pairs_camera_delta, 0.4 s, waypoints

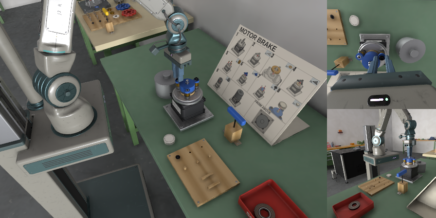R 57 -126 920, 8 71 70, -52 -56 64, 21. Base. Camera 737, -8 -71 -70

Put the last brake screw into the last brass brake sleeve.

position x=-2 y=-7 z=-35 rotation rx=-1.9 ry=-16.8 rz=-16.5 | base forward=+0 left=+0 turn_left=+0.0
